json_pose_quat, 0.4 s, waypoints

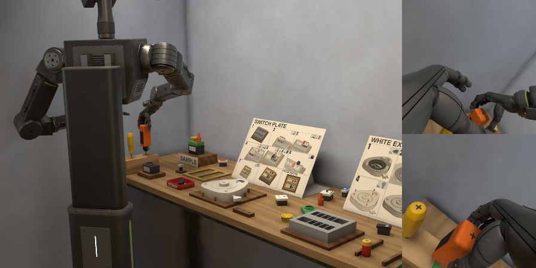R 618 64 212, -6 6 -100, 60 80 1, 65, tips 13 1 104, 17 78 106, 3 78 105, -11 78 102, -23 78 90. L 482 119 310, 68 -69 -25, -72 -69 -7, 70, tips 13 2 105, 20 -81 106, 6 -81 105, -8 -33 55, -18 -33 50. Base. Camera -1753 -750 669, 96 21 -20, 21 -98 -3
{"right": {"position": [0.618, 0.064, 0.212], "rotation": [0.039, -0.316, -0.948, -0.017], "gripper": 0.065, "thumb": [0.013, 0.001, 0.104], "index": [0.017, 0.078, 0.106], "middle": [0.003, 0.078, 0.105], "ring": [-0.011, 0.078, 0.102], "little": [-0.023, 0.078, 0.090]}, "left": {"position": [0.482, 0.119, 0.310], "rotation": [0.215, 0.719, -0.328, 0.574], "gripper": 0.070, "thumb": [0.013, 0.002, 0.105], "index": [0.020, -0.081, 0.106], "middle": [0.006, -0.081, 0.105], "ring": [-0.008, -0.033, 0.055], "little": [-0.018, -0.033, 0.050]}, "base": [0.000, 0.000, 0.000]}

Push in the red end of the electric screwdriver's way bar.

{"right": {"position": [0.617, 0.064, 0.277], "rotation": [0.041, -0.316, -0.948, -0.017], "thumb": [0.013, 0.000, 0.105], "index": [0.017, 0.078, 0.105], "ring": [-0.011, 0.079, 0.102], "little": [-0.023, 0.079, 0.090]}, "left": {"position": [0.482, 0.118, 0.310], "rotation": [0.214, 0.719, -0.328, 0.574], "index": [0.020, -0.081, 0.105]}}
